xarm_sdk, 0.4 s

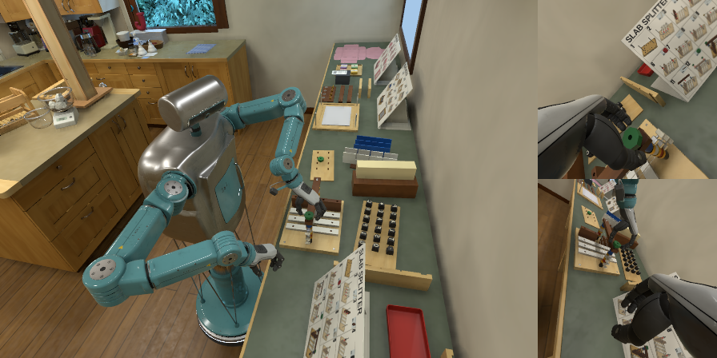R 358 -310 1075, 0 0 -100, 71 70 0, 33, tips 15 23 124, 22 70 125, 4 71 125. L 446 -28 1043, -1 0 -100, -99 16 1, 50, tips 15 -14 125, 21 -80 126, 4 -79 125. Base. Camera 582 -832 1893, -25 73 -63, 96 25 -9
right.set_servo_cartesian([358.3, -309.7, 1074.9, 179.8, 0.1, 134.7])
right.set_gripper_position(290)
right.move_thumb(14.9, 22.8, 124.3)
right.move_index(21.5, 70.4, 125.1)
right.move_middle(4.1, 70.8, 125.1)
left.set_servo_cartesian([446.0, -27.8, 1043.0, 179.3, -0.3, -99.0])
left.set_gripper_position(444)
left.move_thumb(15.2, -14.3, 124.8)
left.move_index(20.9, -79.7, 125.6)
left.move_middle(3.9, -79.3, 125.4)
base.move(0.0, 0.0, 0.0)

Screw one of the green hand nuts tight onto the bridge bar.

right.set_servo_cartesian([358.0, -309.4, 1074.2, 179.7, 0.0, 134.7])
right.set_gripper_position(288)
right.move_thumb(14.7, 23.0, 123.9)
right.move_index(21.6, 69.6, 125.6)
right.move_middle(3.9, 70.7, 124.7)
left.set_servo_cartesian([446.9, -28.5, 1041.8, 179.5, 0.2, -50.4])
left.move_thumb(15.3, -14.1, 124.8)
left.move_index(20.9, -80.6, 125.6)
left.move_middle(3.9, -80.2, 125.3)
